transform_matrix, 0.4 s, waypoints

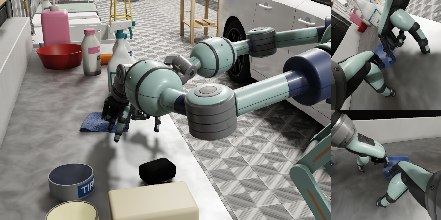R 586 272 917, -18 53 -83, 97 25 -5, 54, tips 15 0 124, 16 94 125, 7 44 74, -10 40 66. L 631 349 919, 13 25 -96, -77 64 6, 53, tips 15 0 124, 15 -93 125, 6 -44 74, -10 -40 66. Camera -75 1180 1419, 50 -78 -37, -85 -53 -1
right matrix: -0.180 0.967 -0.178 0.586 0.814 0.248 0.525 0.272 0.552 -0.051 -0.832 0.917; gripper: 0.054; thumb: 0.015 0.000 0.124; index: 0.016 0.094 0.125; middle: 0.007 0.044 0.074; ring: -0.010 0.040 0.066
left matrix: -0.628 -0.767 0.130 0.631 -0.729 0.639 0.245 0.349 -0.271 0.060 -0.961 0.919; gripper: 0.053; thumb: 0.015 0.000 0.124; index: 0.015 -0.093 0.125; middle: 0.006 -0.044 0.074; ring: -0.010 -0.040 0.066

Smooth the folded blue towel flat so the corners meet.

right matrix: -0.173 0.967 -0.187 0.586 0.818 0.247 0.520 0.272 0.549 -0.063 -0.834 0.913; gripper: 0.053; index: 0.014 0.092 0.125; middle: 0.006 0.043 0.073
left matrix: -0.633 -0.765 0.121 0.632 -0.727 0.640 0.248 0.351 -0.267 0.069 -0.961 0.916; thumb: 0.015 -0.001 0.124; index: 0.016 -0.093 0.126; ring: -0.010 -0.040 0.067
